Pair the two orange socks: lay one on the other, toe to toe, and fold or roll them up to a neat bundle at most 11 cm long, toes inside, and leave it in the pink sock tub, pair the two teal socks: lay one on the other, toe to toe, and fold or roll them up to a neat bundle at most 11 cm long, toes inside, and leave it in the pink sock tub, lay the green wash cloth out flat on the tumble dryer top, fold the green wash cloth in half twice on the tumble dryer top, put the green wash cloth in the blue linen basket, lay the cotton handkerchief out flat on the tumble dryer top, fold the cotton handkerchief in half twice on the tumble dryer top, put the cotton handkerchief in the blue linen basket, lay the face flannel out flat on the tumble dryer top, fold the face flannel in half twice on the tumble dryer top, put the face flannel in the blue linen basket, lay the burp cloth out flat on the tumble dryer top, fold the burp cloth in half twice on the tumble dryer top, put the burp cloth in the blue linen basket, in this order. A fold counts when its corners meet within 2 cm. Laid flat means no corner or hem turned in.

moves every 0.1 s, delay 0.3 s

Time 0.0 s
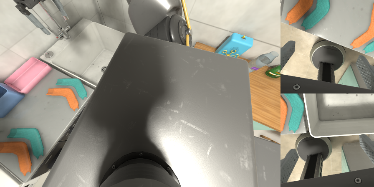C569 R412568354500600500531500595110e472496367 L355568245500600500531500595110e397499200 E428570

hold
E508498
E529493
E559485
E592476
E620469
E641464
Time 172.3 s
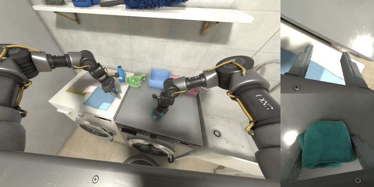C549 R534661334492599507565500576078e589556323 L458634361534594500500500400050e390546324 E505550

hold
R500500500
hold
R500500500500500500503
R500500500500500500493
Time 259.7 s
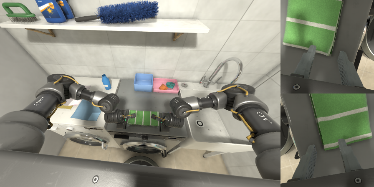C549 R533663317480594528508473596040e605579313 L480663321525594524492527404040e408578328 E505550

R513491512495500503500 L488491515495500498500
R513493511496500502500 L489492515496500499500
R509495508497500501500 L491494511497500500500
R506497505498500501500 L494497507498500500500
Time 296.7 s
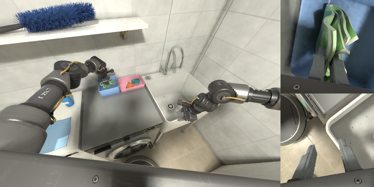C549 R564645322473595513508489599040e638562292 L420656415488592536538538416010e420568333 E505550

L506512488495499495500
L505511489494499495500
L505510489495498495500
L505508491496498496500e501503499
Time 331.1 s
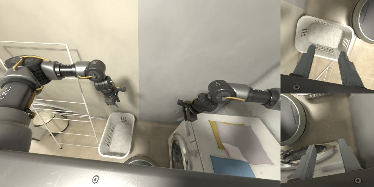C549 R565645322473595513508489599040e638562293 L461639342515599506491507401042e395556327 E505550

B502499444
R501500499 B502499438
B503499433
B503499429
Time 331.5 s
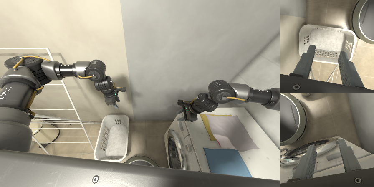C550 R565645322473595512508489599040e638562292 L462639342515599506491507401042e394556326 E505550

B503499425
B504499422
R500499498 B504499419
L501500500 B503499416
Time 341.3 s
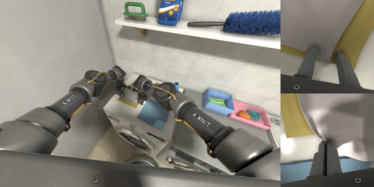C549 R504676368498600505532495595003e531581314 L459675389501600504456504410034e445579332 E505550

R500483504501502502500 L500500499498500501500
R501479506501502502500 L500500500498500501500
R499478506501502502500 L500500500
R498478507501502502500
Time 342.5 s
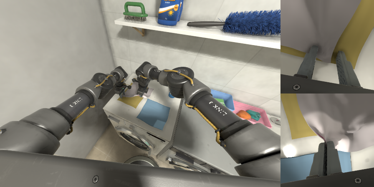C549 R502656375491599510539494592003e542567321 L458675389500600500456500410034e452581330 E505550

R500499501
hold
hold
hold
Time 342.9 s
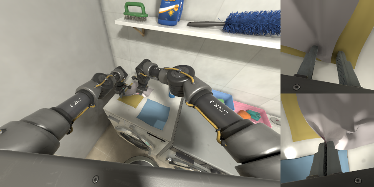C549 R502653377490599512540493591003e542565321 L459675389500600501456501410034e452581330 E505550

L501500501499500500496
hold
L501500501
L501501502500500500496
L501501503
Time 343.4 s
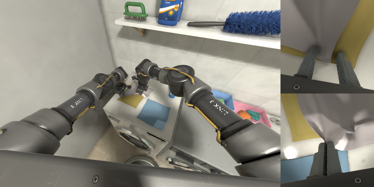C549 R502653377490599512540493591003e542564321 L459675389500600500456500410031e453582330 E505550

L501500502500500500496
L501500502
L502500503501500500496
L502500503e499498501
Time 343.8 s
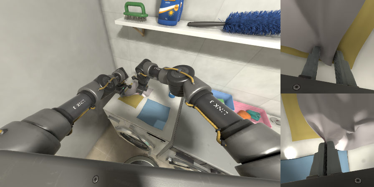C549 R502653377490599512540493591003e542565321 L459675390500600499456500410022e454583329 E505550

L502501502500500500496e496495502
hold
L500500500500500500497
hold
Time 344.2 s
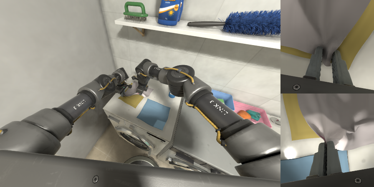C549 R501653377490599512540493591003e542565321 L460675391500600500456500410014e454582329 E505550

hold
L500499500
L499498500500500500504
L499497500
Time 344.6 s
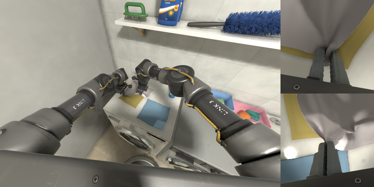C549 R502653377490599512540493591003e542565321 L460675392500600500456500410012e453581330 E505550

hold
L500498499
hold
hold
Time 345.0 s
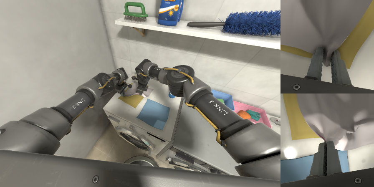C549 R502653377490599512540493591003e542565321 L460675392500600500456500410016e453581330 E505550

L500500499
hold
hold
L500500500
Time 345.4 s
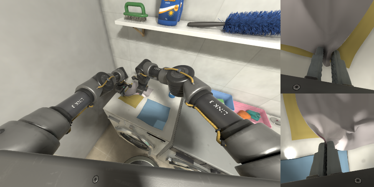C549 R502653377490599512540493591003e542565321 L460674391500600500456500410016e453580331 E505550

hold
L500500499500500500507
L500500498
L499500497500500500510
L498500497
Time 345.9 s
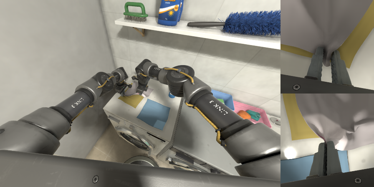C549 R502653377490599512540493591003e542565321 L460674391500600500456500410016e452580331 E505550

L497499497500500500506
L498499496
L499499496
L499500497
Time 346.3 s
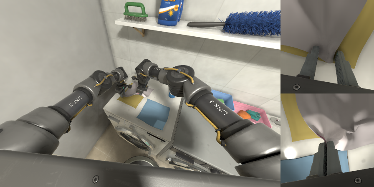C549 R502653377490599512540493591003e542565321 L459675390500600500456500410035e451578331 E505550

hold
hold
hold
hold
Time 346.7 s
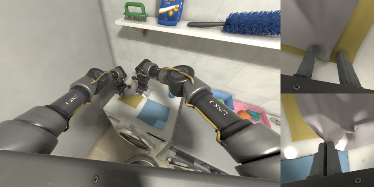C549 R502653377490599512540493591003e542565321 L458674389500600500456500410036e447576332 E505550

R500498500 L501500499500497499500
R499497500 L502499499499493498504
R497495501 L502499498499489498500
R496495501 L503499498499486497500
R497494502 L503499498499484496500
R496494501 L503499498499485496500
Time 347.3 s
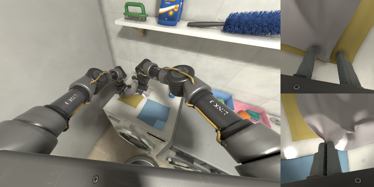C549 R501653377490599512540493591003e542564321 L459674389501600500461500408039e447576332 E505550

R497495501 L503499498499487497500
R498496501 L503499499499491498503
L501499499500495499500
hold
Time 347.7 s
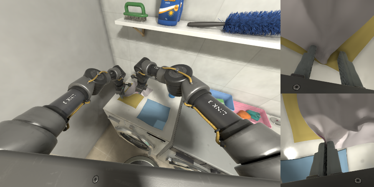C549 R500650378490599512540493591003e539563320 L460674388506600499481500402040e444577333 E505550

L500499500500500500500
L501500500500501500503
L500500500500500500503
L499500500500500500503
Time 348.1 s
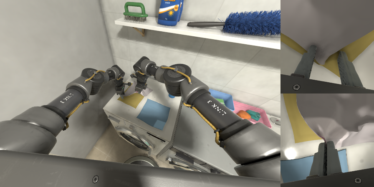C549 R499649378490599512540493591003e538563320 L461674388508600499490500400040e442577333 E505550

L500499500500500500496
hold
hold
hold
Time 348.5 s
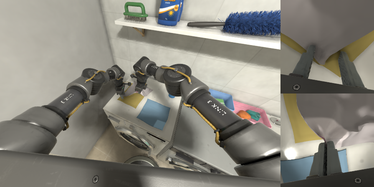C549 R499649378490599512540493591003e538563320 L461674388509600499490500401043e443577333 E505550

hold
L500500500500500500496
L500500501
L500500502500500500496
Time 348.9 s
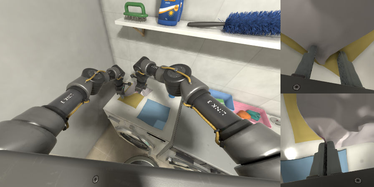C549 R499649378490599512540493591003e538563320 L461674388508600499490500401039e443577333 E505550

L501500503
L501500503500500500496
L501500503
L500500503500500500496
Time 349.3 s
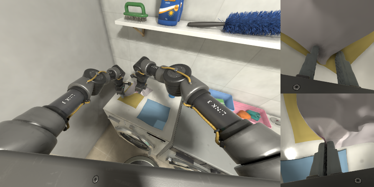C549 R499649378490599512540493591003e538563320 L461674388509600499490500401031e444577332 E505550

L500500503
L500500503500500500496
L500500503
L501500502500500500496
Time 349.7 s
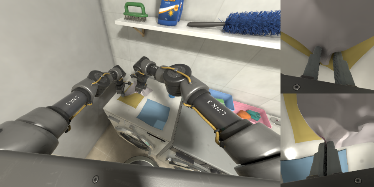C549 R499649378490599512540493591003e538563320 L461674390509600499490500401023e448579331 E505550

hold
L500500500500500500497
hold
hold
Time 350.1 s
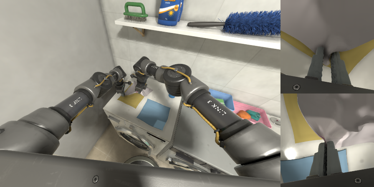C549 R499649378490599512540493591003e538563320 L461674391509600499490500401015e451580331 E505550

hold
L500500501500500500497
L500500502
L501500502500500500497
L501500502
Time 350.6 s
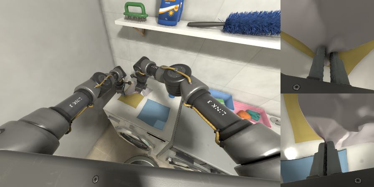C549 R499649378490599512540493591003e538563320 L461674391509600499490500401012e451581331 E505550

L500500501501500500504
hold
L500499500500500500500
L500500500500500500497
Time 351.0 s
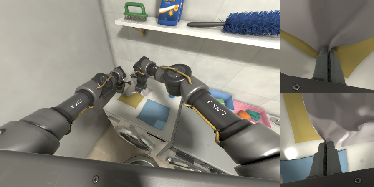C549 R499649378490599512540493591003e538563320 L461674392509600499490499401003e452582330 E505550

L501500501500500500500
hold
L500500500500500500506
L500500500
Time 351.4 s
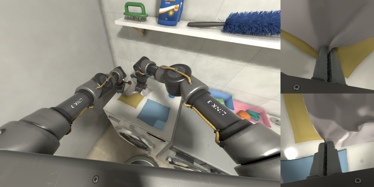C549 R499649378490599512540493591003e538563320 L461674392509600499490500401003e452581330 E505550

hold
hold
hold
R501499500 L500497500
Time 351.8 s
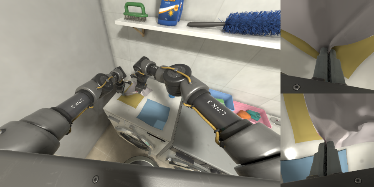C549 R499649378490599512540493591003e538563320 L461674392509600499490500401003e452582330 E505550

R503499499 L500493500500501500500
R505498498 L500486501501503500500
R507496497500501499500 L499481501502503500500
R508493497 L499474502502504500500
R508491496500500499500 L499468502502506499500
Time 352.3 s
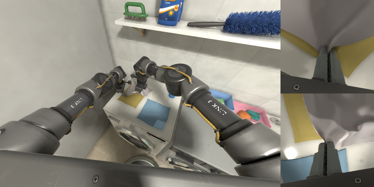C549 R500649378490599512540493591003e539563320 L461673392509600499489500401003e451581331 E505550

R509489496 L500464502503507499500
R508488496501500499500 L501464502503507499500
R506486497 L502464502502506499500
R505484498500501499500 L502464503502505499500
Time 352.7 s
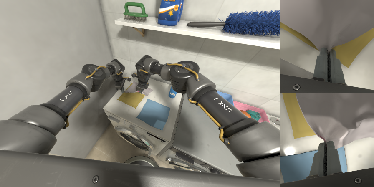C550 R503647377491599512541492591003e545560322 L461663393509600502483503402003e443570334 E505550

R504482498500501499500 L502464503502504499500
R503481498 L502465502501504499500
R503478498500501498500 L502465503501504499500
R503475498e501478500 L503465501501504499500
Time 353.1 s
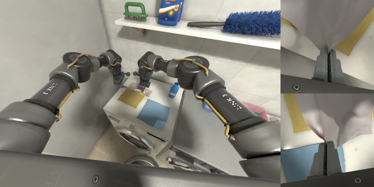C549 R505641376492599513541491591003e550556324 L461647395511599505474508404003e433558336 E505550

R504472497500499499500e507472500 L503464499
R505470496500498500500e510471499 L502464496
R507468495500497500500e511473499 L504466492
R509466495500497500500e513471498 L506467489
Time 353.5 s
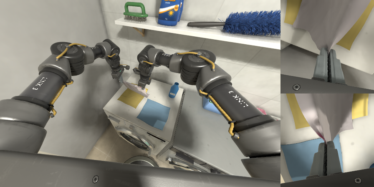C550 R507632375495599513542490590003e552549324 L463633395512599507469510406003e430548336 E505550

R511468493500496500500e516470497 L509469486500498500500e490474495
R514473490499494500500 L511473482499497499500e490474494
R518478487499492500500 L514479477499495500500e492477494
R522484486499491500500 L518485474498493500500e496480495
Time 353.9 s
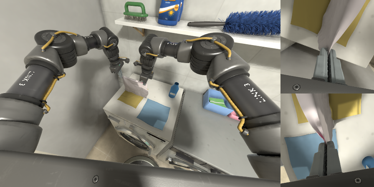C549 R509619373494599514538489592003e557537324 L464618393513599507468511406003e427539335 E505550

R524490486498491500500e530485496 L520490472498492500500e497486495
R524492486498491500500e529483493 L521492473499493500500
R524494485498492500500e529486493 L521495472499494500500
R523495484499493500500 L521495472499495500500e505490498
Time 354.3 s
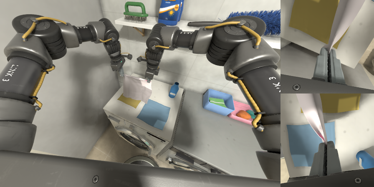C549 R517609369493599513528490595003e569528322 L470609384512599507475510404003e423529333 E505550

R523496485499494500500 L521496472499495500500e507489498
R523497486499494500500 L521497473499495500500e507493499
R520498488499495500500 L518498477499496500500
R516500490499496500500 L514499482499497500500
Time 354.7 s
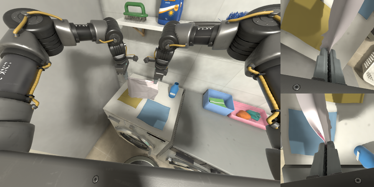C549 R527606362491599510517492598003e581522320 L479606372511599507484509402003e423525331 E505550

R510500493 L509500488
R506500496500499500500 L505500493499499500500
R502499498500499500500
L500500499
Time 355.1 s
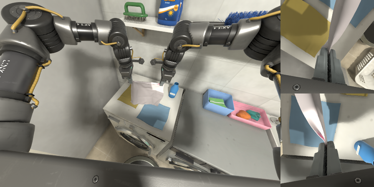C549 R535606357490599508510493599003e590521317 L486605362511599507491508401003e425523331 E505550

R500500500
hold
hold
hold
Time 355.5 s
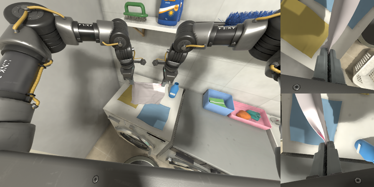C549 R537605356490599508509493599003e592521316 L488605360511599506491507401003e426523331 E505550

hold
hold
hold
hold
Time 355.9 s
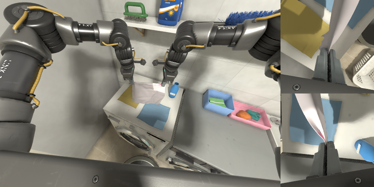C549 R537606356490599508509493599003e592521316 L488606360511599506491507401003e426523331 E505550

hold
hold
hold
hold
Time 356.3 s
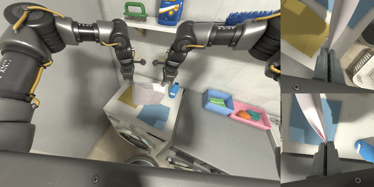C549 R537606356490599508509493599003e592521317 L488606360511599506491507401003e426523331 E505550

hold
hold
hold
hold
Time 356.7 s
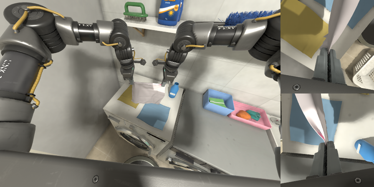C549 R537606356490599508509493599003e592521317 L488606360511599506491507401003e426523331 E505550

hold
hold
hold
hold
